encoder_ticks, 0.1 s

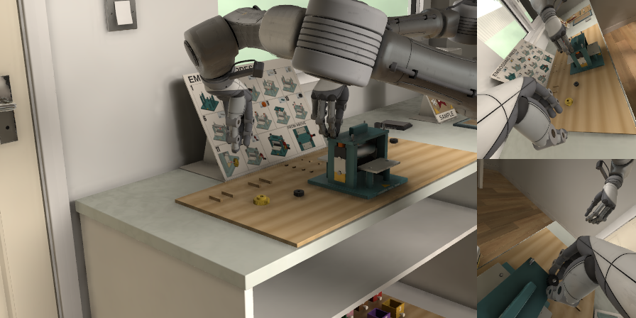R joints 95 40 -75 98 117 -55 -28, 586 73 913, -1 0 -100, -18 98 0, 20, tips 15 31 134, 26 67 135, 7 67 135, -11 43 71. L joints 101 97 -94 107 131 -57 -39, 567 402 958, 0 0 -100, -50 87 0, 29, tips 15 -28 134, 25 -74 135, 7 -74 135, -12 -74 131. Torso joints 555. Base. Camera -283 1229 1281, 69 -67 -29, -70 -71 -3
3127,2500,1192,3163,3383,1421,1728,20,15,31,134,26,67,135,7,67,135,-11,43,71,3194,3148,979,3271,3541,1404,1604,29,15,-28,134,25,-74,135,7,-74,135,-12,-74,131,555,0,0,2048

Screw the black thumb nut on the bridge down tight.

3148,2524,1147,3216,3318,1494,1872,3,16,44,131,25,63,134,7,64,133,-11,43,70,3194,3149,979,3272,3540,1404,1605,29,15,-29,134,25,-74,135,7,-75,135,-12,-74,131,555,0,0,2048
